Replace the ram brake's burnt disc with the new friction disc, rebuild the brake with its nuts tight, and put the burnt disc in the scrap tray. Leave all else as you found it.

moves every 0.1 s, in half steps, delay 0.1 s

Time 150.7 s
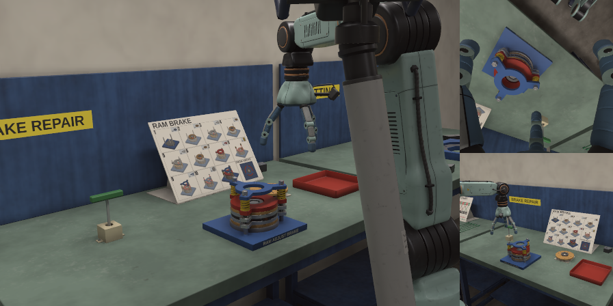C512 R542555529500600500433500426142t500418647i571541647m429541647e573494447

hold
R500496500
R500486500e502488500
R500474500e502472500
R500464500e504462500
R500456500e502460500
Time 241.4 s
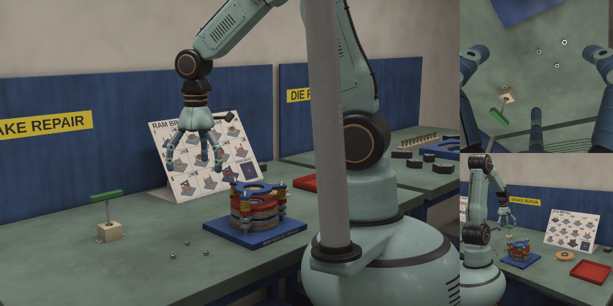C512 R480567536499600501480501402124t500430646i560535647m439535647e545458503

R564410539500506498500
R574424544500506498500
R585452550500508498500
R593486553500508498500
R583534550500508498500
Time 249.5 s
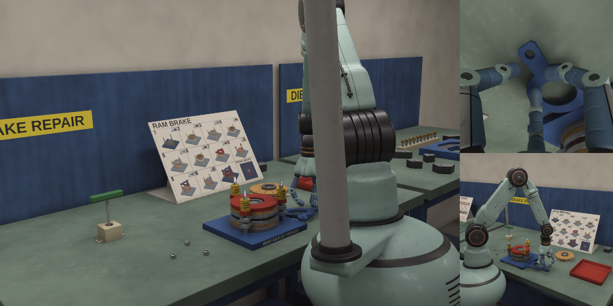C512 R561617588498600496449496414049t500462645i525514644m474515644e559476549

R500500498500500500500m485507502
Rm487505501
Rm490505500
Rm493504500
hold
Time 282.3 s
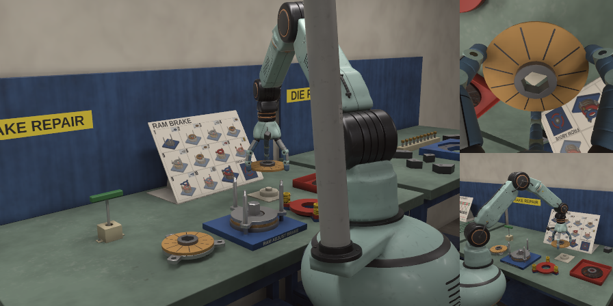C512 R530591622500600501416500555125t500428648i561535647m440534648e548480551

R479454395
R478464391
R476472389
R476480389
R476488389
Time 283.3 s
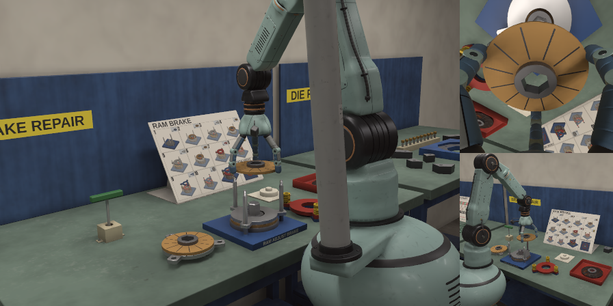C512 R517580564500600501416500555125t500428648i561535647m440534648e552457510

R492570468
R497564490
R500548498
R500532500
R502514498
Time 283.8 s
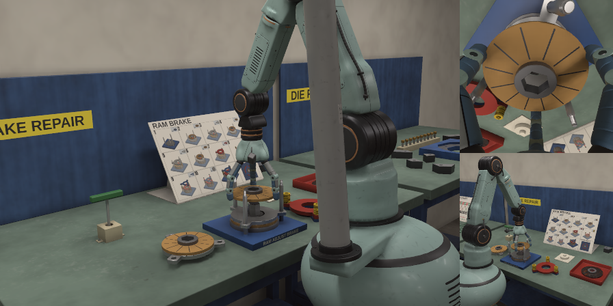C512 R515596556500600500416500555125t500428648i561535647m440534648e544461517

hold
R500498500
Ri449469492
hold
R500504500500498498500
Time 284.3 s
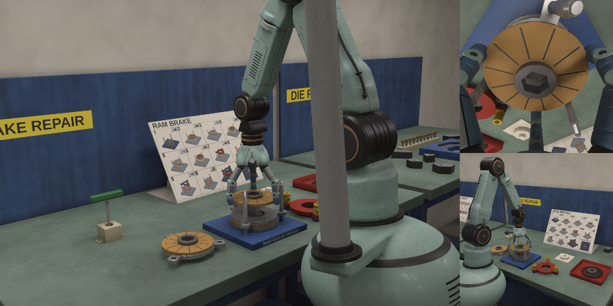C512 R515599556500600500416500555125t500428648i561535647m440534648e543462519

R500512500500496498500
R498514500
R500510500
R502510500500502500500
R500512500
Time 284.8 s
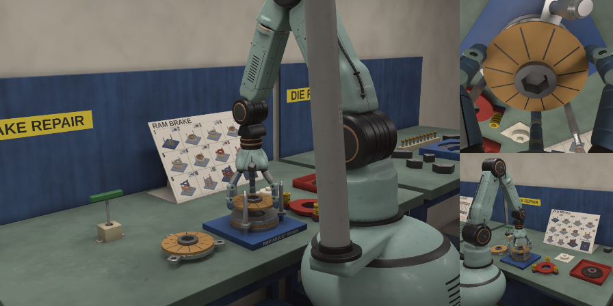C512 R515602556501600500415501553125t500428648i561535647m440534648e541463521

R498522500
R500528500
R500526500
R500518500
R500508500
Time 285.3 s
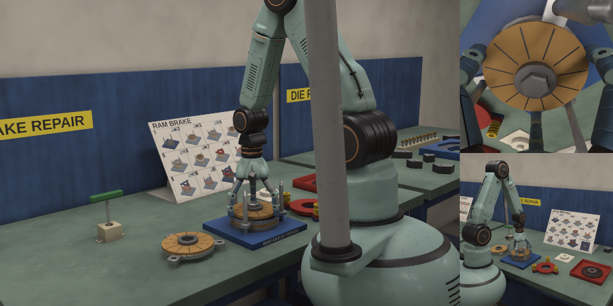C512 R515608556501600500416501554125t500428648i561534647m440534648e537467526

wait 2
R498502500t500528502i460476498m539478498
Rt500510502i486492502m513492502
Rt500499500i501501500m499501500
Rt500497500i503502500m497502500
R500502500t500496500i504503500m496503500
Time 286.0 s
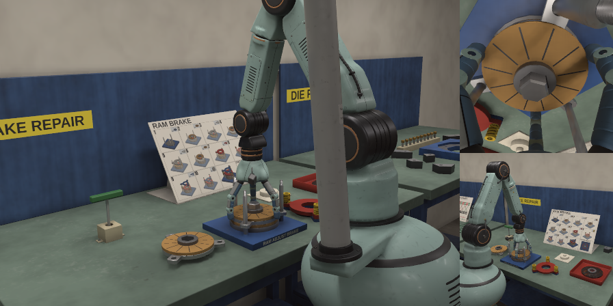C512 R515609556501600500416501554129t500425648i562535647m438535647e537467526

Rt500492499i508505500m492506500
hold
Rt500497499m496503499
hold
hold
R500496500
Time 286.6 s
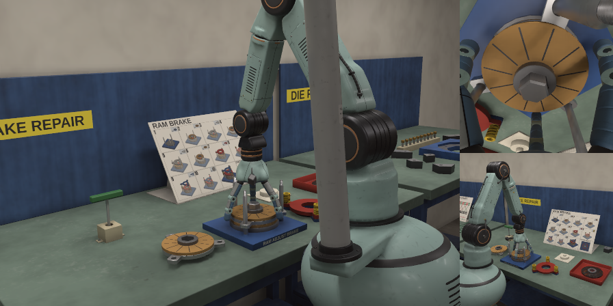C512 R515610556501600500416501554142t500418646i571541647m430541647e536468527

R500480500
R500464500
R500450500
R502444500
R500440500
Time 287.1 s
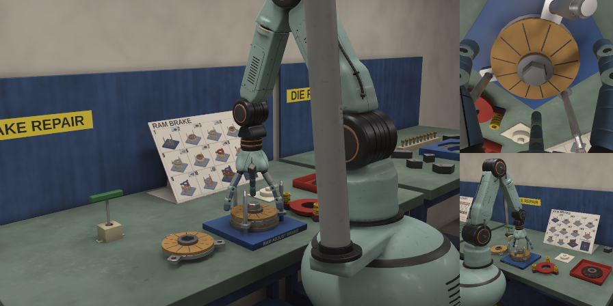C512 R515601556501600500416501554142t500418646i571541647m429541647e541464522

R500438500
R496428498
R490422491
R462434466
R431450441500502500500
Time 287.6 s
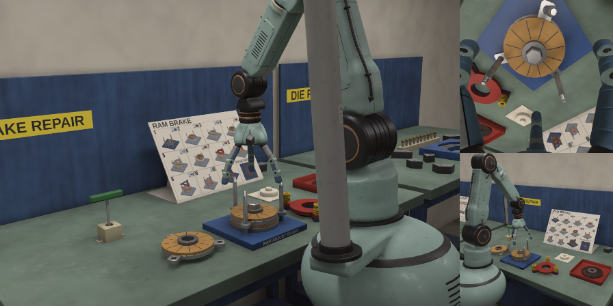C512 R513582554501600500416500554142t500418646i571541647m429541647e551457508

R414466426
R410484422498502500500
R408502421
R408520423498502502500
R416544428498502502500
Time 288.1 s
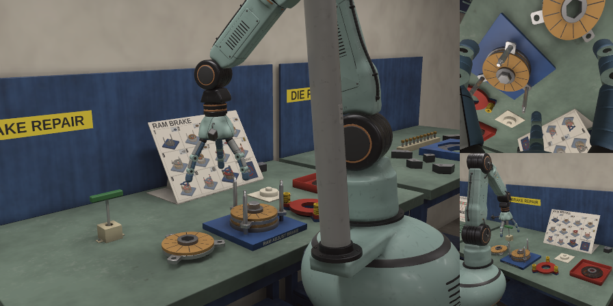C512 R489576534501600501417501556142t500418646i571541647m429541647e549456503

R425566434498502502500
R439586447498502502500
R456600462
R473594477
R487578489
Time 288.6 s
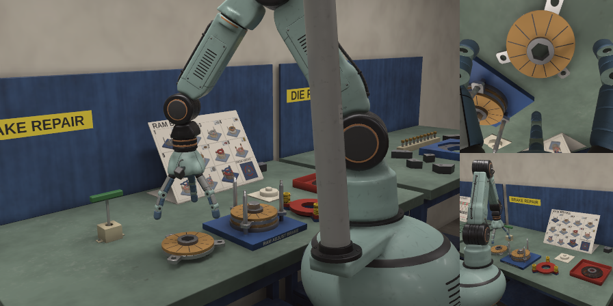C512 R473597520502600500418501557142t500418646i571541647m429541647e527465506

R496558494
R500538498500502502500
R500518498
hold
hold
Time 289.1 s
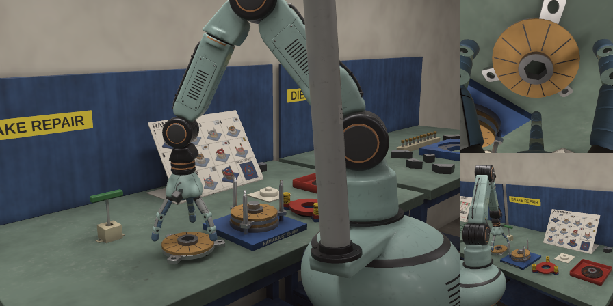C512 R471608519500600500418500558142t500418646i571541647m429541647e517472508

hold
R500516500
R502530500
R500538500
R500536500
R500532500
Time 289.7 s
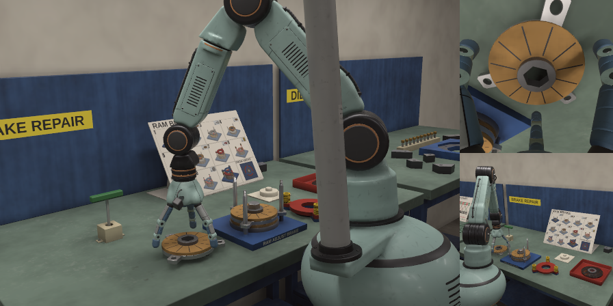C512 R471613519501600500418500558142t500418646i571541647m429541647e513474509

R500524500
R500512500
hold
hold
Rt500506500i495497499m505497500
Rt500513500i490494499m510494500
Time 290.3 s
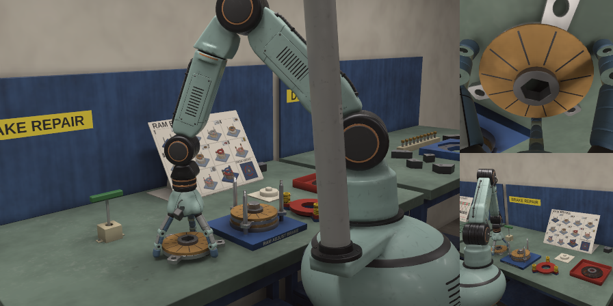C512 R472619519500600500418500558142t500418646i571541647m429541647e509478510

Rt500512500i491495499m510494500
Rt500507500i497499500m503498500
Rt500507503i487493504m512493503
Rt500523504i467481503m533481503
Rt500539501i448470495m551470495
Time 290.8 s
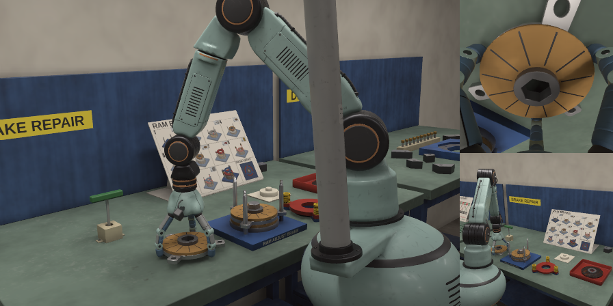C512 R472619519500600500418500558128t500428646i562536647m438536647e509478510

Rt500540500m551471494
R500498498t500540500
R500482500i449471494
R500460500m550471494
R502424502
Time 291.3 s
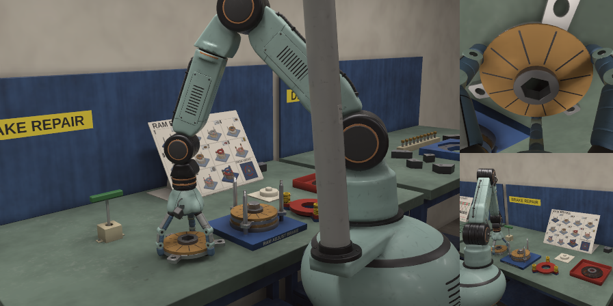C512 R472617519501600500418500558125t500429648i561535648m440535648e510477510

R508388506500498502500
R517374513
R525380521
R536388532
R548398542500500498500
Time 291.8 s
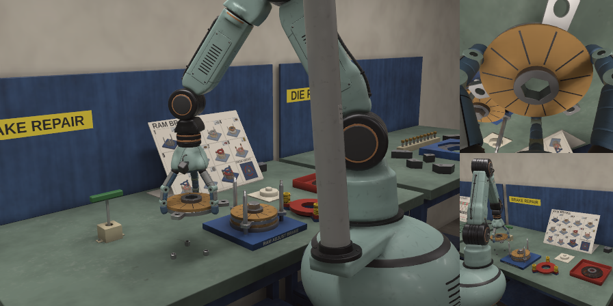C512 R476589522499600500418499557125t500429648i561535648m439535648e530463505

R565416555500498498500i450470494
R575438564
R582460572
R584480574
R586502576
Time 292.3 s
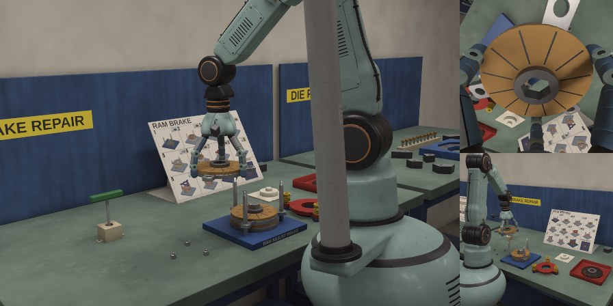C512 R495573539499600500417500556125t500429648i561535648m439535648e551456502

R582518572500498498500
R569526561
R552530547
R531526528
R517520515i450469494m551470494
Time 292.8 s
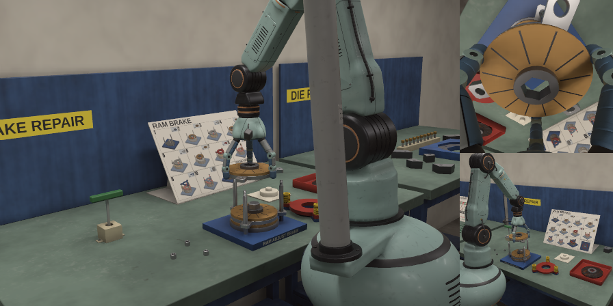C512 R514581555500600499417500555125t500429648i560535648m439535648e553456506

R506506506
R502496502502500500500
hold
hold
R502502498t500533501i458473497m543475497
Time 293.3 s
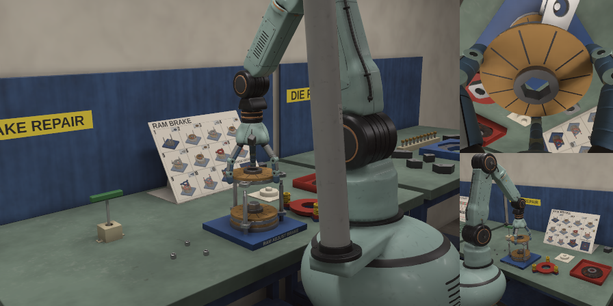C512 R515584556500600500417500555125t500428648i561534648m440535648e552457509

R502514498502500498500t500528502i463476499m537478499
R502520498t500525502i467479500m533480500
R502524498t500523502i470481501m530482501
R502532498t500521502i472482501m528483501
R500540500t500520503i474483502m526484502
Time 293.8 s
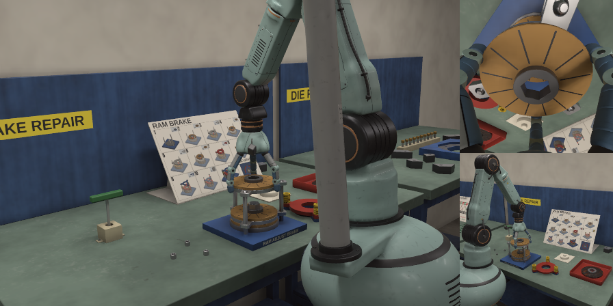C512 R515591556501600501417500555126t500428648i561535648m439535648e549458512

R500544500t500519503i475483502m526484502
R502540500500498500500t500518502i476484502m525485502
R502530500i477484502m524486502
R502518500500498500500m523486502
R502510500
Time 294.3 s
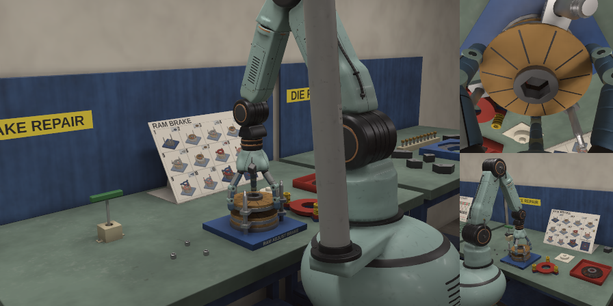C512 R515603556501600500417501555126t500427648i561534648m439534648e541463521

R502508500500500500500i478485502m523487502
R502508500
R500510500
R500502500
hold
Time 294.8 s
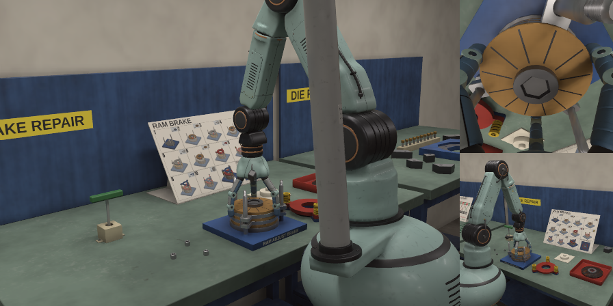C512 R515607556501600500417501555126t500428648i562534648m439535648e538466525

hold
R502502500t500513502i483489502m516490502
Rt500504501i494496501m505497501
Rt500499500i501500500m499501500
R500502500t500497500i502501501m497501501
Rt500495500i504502501m496502501
Rt500491499i506504500m494504500
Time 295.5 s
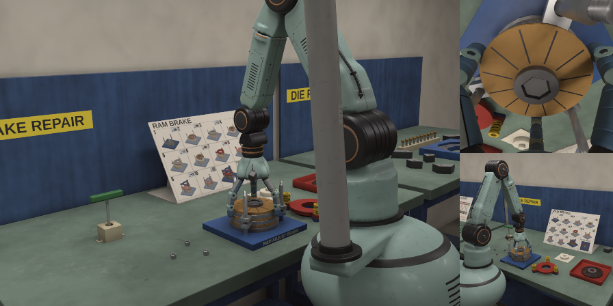C512 R516607556501600500417501555131t500425647i565536648m437536648e538466525

Rt500494499i505504499m495504499
Rm496503498
hold
Ri501501499
R500496500
R500480500
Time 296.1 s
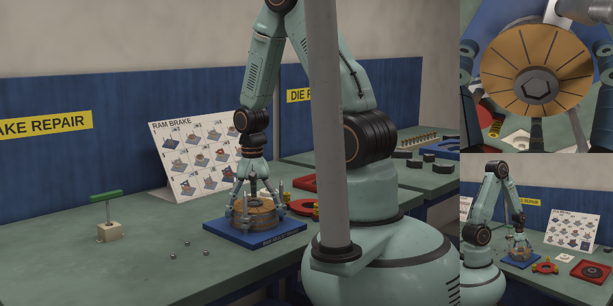C512 R516607556501600500416501555142t500418647i571540647m430541647e538466525

R500462500
R500446500
R500438500
R500434498
R504432502
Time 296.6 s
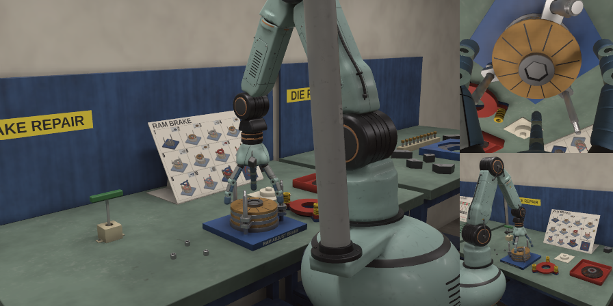C512 R515596556501600500416501555142t500418647i571541647m430541647e545461517

R521426515
R544428532500500500500
R571444552
R590464568500500500500
R598484575
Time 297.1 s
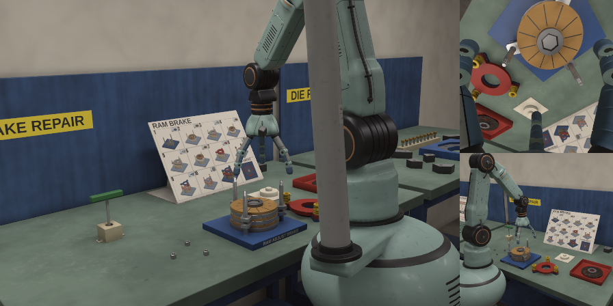C512 R525578562500600501416500555142t500418647i571541647m430541647e556456506

R600502575
R600526573
R592546569
R579574560
R560592547
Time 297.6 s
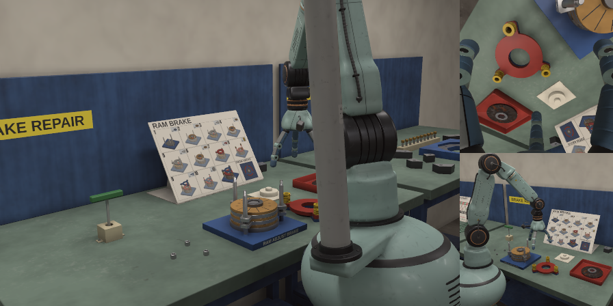C512 R552580581500600500416500555142t500418647i571541647m430541647e559458518

R540592530
R521582515502502500500
R508562506
R504540502
R502520500
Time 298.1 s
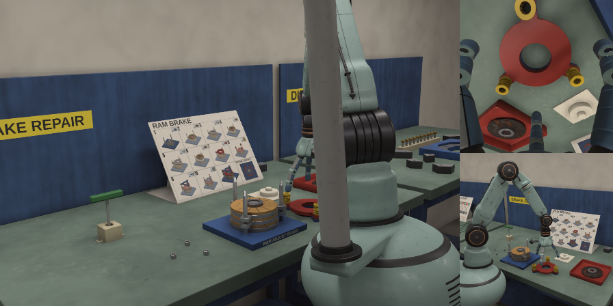C512 R562602588500600500417500555142t500418647i571541647m429541647e560468538

hold
hold
hold
R498514502500498500500
R498528502
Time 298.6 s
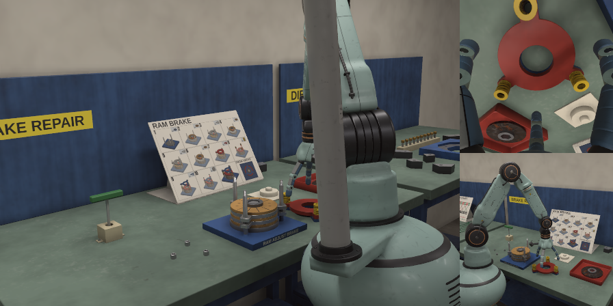C512 R562605589500600501417500555142t500418647i571541647m429541647e560469540

R498536502
R500536502
R500536500
R500536500
R500530500
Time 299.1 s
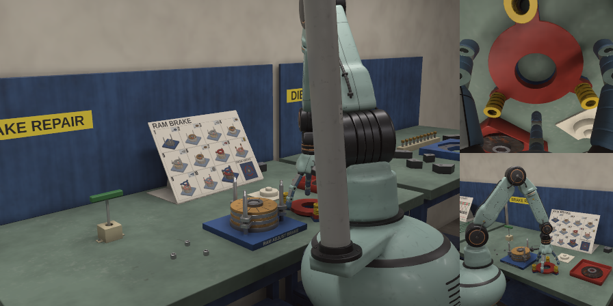C512 R562615589500600500416500555142t500418647i571541647m429541647e559474547

R500522500
R500512500
hold
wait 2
Rt500512500i489494500m510494500
hold
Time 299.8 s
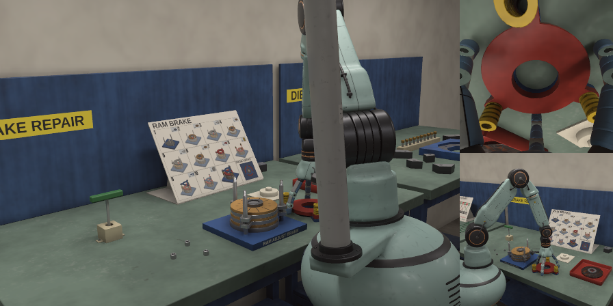C512 R562619589500600500416500555142t500418647i571541647m429541647e559477551

Rt500511500i490495500m509495500
Rt500503501i498499501m501499501
Rt500514504i479488504m521488504
Rt500530503i459476500m541476500
Rt500539501i448470494m551470494
